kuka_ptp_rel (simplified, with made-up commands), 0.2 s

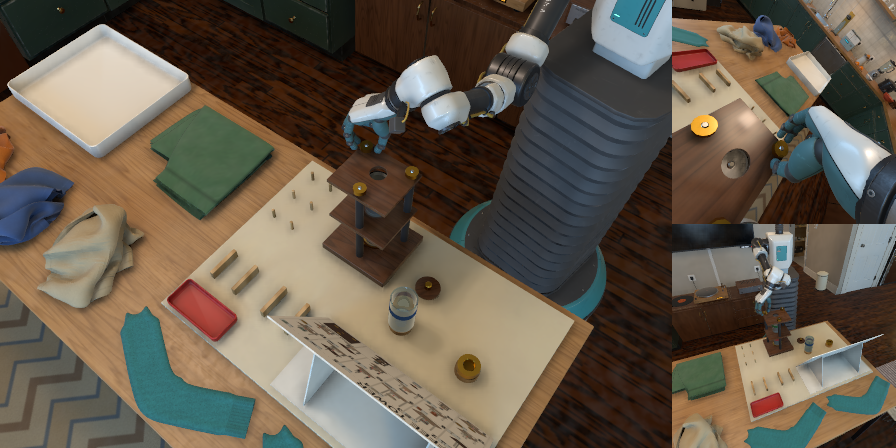R joints 51 -12 67 -43 -101 58, 603 -210 288, 1 0 -100, 43 -90 0, 34, tips 15 22 124, 24 71 126, 6 71 126, -10 40 62, -22 39 57. Torso joints 417. Base. Camera 1181 375 1199, -36 -44 -83, -74 67 -3

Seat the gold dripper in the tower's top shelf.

GRIP(33.4)
SET_ring({ring_x 0.0, ring_y 0.0, ring_z 1.4})
SET_little({little_x -0.3, little_y -0.1, little_z 1.5})
